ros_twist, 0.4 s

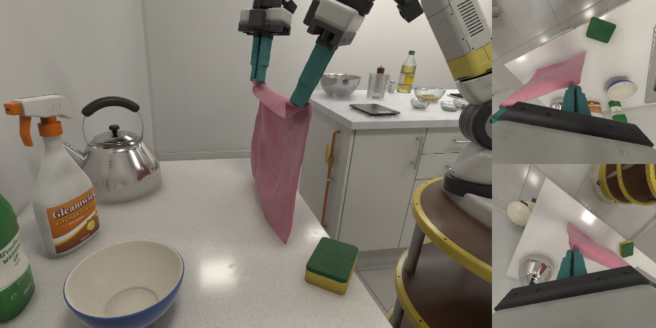R 628 -284 1181, 13 17 -98, -73 68 2, 4. L 610 -31 1182, 31 -22 -93, 58 81 0, 4. Camera 791 474 1278, -17 -91 -38, -98 17 3

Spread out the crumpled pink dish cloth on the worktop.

right_twist: {linear: {x: -0.192, y: -0.041, z: 0.045}, angular: {x: -0.03, y: -0.02, z: 0.19}}
right_gripper: {position: 0.005}
left_twist: {linear: {x: -0.171, y: -0.011, z: 0.044}, angular: {x: 0.03, y: 0.01, z: -0.46}}
left_gripper: {position: 0.005}
